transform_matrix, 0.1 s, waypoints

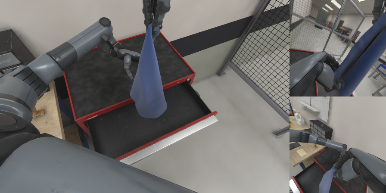R 451 125 1398, -34 2 -94, 45 88 -14, 0, tips 15 39 124, 24 50 125, 6 50 126, -13 48 121. L 491 185 1135, -72 -53 -45, -59 80 1, 32, tips 17 -22 124, 26 -71 125, 6 -71 124, -15 -71 121. Camera 116 24 1623, 50 18 -84, 34 -94 0
right matrix: -0.825 0.451 -0.340 0.451 0.472 0.881 0.024 0.125 0.311 -0.141 -0.940 1.398; gripper: 0.000; thumb: 0.015 0.039 0.124; index: 0.024 0.050 0.125; middle: 0.006 0.050 0.126; ring: -0.013 0.048 0.121
left matrix: -0.357 -0.593 -0.721 0.491 -0.276 0.805 -0.526 0.185 0.892 0.011 -0.451 1.135; gripper: 0.032; thumb: 0.017 -0.022 0.124; index: 0.026 -0.071 0.125; middle: 0.006 -0.071 0.124; ring: -0.015 -0.071 0.121

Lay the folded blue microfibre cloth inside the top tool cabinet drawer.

right matrix: -0.825 0.450 -0.341 0.451 0.471 0.882 0.024 0.125 0.311 -0.141 -0.940 1.398; thumb: 0.023 0.077 0.104; index: 0.022 0.027 0.113; middle: 0.006 0.037 0.118
left matrix: -0.360 -0.595 -0.718 0.484 -0.272 0.803 -0.530 0.178 0.892 0.005 -0.451 1.129; thumb: 0.017 -0.023 0.124; index: 0.025 -0.071 0.124; middle: 0.006 -0.072 0.125
